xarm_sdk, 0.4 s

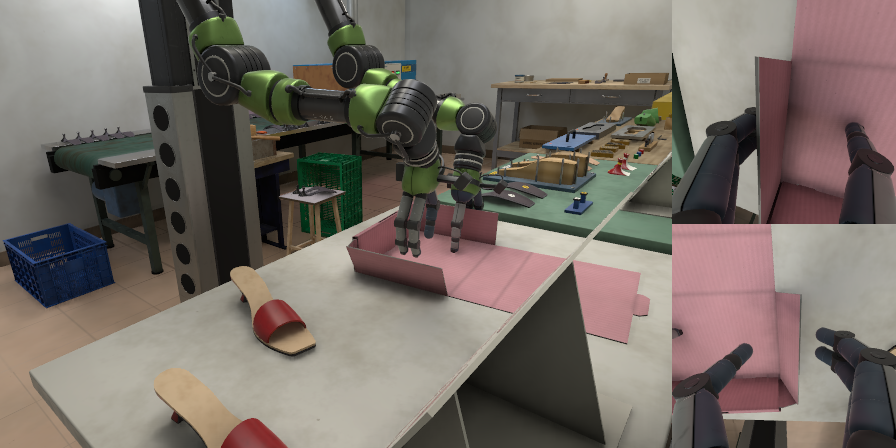R 594 -123 906, 0 -1 -100, 7 -100 1, 69, tips 0 -44 145, 12 43 146, -12 42 146. L 580 157 833, 1 24 -97, -1 -97 -24, 75, tips 0 78 144, 12 -13 147, -12 -13 146. Base. Camera 924 -817 1213, -56 76 -34, 81 58 -4
right.set_servo_cartesian([593.9, -123.0, 906.2, 179.2, 0.3, 3.8])
right.set_gripper_position(467)
right.move_thumb(0.0, -43.9, 145.1)
right.move_index(11.5, 42.6, 146.4)
right.move_middle(-11.5, 42.4, 146.4)
left.set_servo_cartesian([580.4, 156.5, 832.9, -166.4, -0.3, -0.4])
left.set_gripper_position(503)
left.move_thumb(0.0, 78.5, 144.1)
left.move_index(11.5, -13.3, 147.0)
left.move_middle(-11.5, -13.3, 146.3)
base.move(0.0, 0.0, 0.0)

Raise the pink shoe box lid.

right.set_servo_cartesian([596.9, -127.8, 858.9, 180.0, -0.3, 0.9])
right.set_gripper_position(471)
right.move_thumb(0.0, -43.7, 145.1)
right.move_index(11.5, 42.7, 146.3)
right.move_middle(-11.5, 42.5, 146.4)
left.set_servo_cartesian([577.9, 157.7, 827.5, -164.6, 0.1, -0.4])
left.set_gripper_position(481)
left.move_thumb(0.0, 74.3, 145.7)
left.move_index(11.5, -13.6, 146.4)
left.move_middle(-11.5, -13.2, 146.2)
